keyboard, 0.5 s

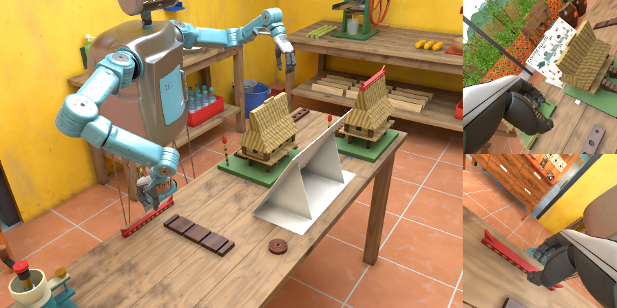R -308 817 1113, 1 100 0, -74 0 68, 30, tips 15 24 125, 24 69 126, 7 69 126. L 193 569 1685, 0 100 0, -53 0 85, 36, tips 15 -21 124, 23 -72 125, 6 -72 125. Base. Camera 1641, -2 50 87, 100 5 0

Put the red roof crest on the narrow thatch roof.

R> a9 f7 s2 q3
